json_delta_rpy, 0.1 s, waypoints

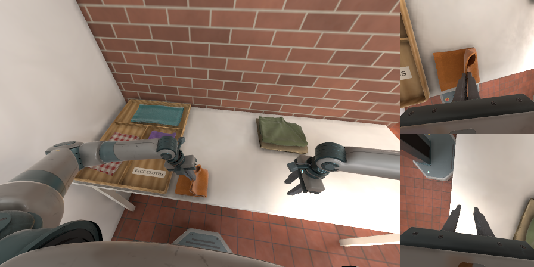R 409 -349 936, 0 0 -100, 100 -1 0, 40. L 415 87 891, 1 -33 -94, 4 -94 33, 5. Base. Head 8 50. Camera 131 10 1577, 63 9 -77, 14 -99 0

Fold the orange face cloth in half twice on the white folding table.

{"right": {"position": {"x": -0.4, "y": -0.3, "z": -0.7}, "rotation": {"roll": 0.0, "pitch": -0.5, "yaw": 0.3}}, "left": {"position": {"x": -3.2, "y": 22.1, "z": -19.3}, "rotation": {"roll": -2.8, "pitch": -0.4, "yaw": 0.0}, "grip": 0.03}, "base": {"forward": 0.5, "left": 0.0, "turn_left": 0.0}, "head": {"pan": -0.5, "tilt": -0.1}}
